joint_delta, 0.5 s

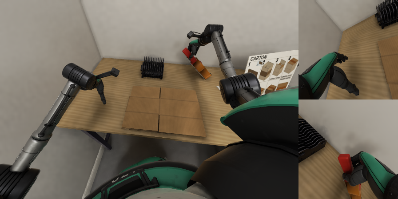R joints 52 43 -5 56 35 -70 -2, 611 -561 958, 0 1 -100, 95 -31 0, 15, tips 17 30 124, 22 61 126, 4 61 126, -13 61 121, -27 57 109. L joints 41 19 -44 109 13 -95 47, 507 45 933, 0 0 -100, -100 0 0, 96, tips 15 12 123, 21 -106 124, 4 -106 125, -13 -107 122, -28 -104 102. Torso joints 285. Base. Camera 108 -31 1332, 55 -26 -79, -39 -92 3

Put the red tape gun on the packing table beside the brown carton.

R603514481512487399499485t502541479i498473488m500486493r500497499l500499500 L499501500501500500500500
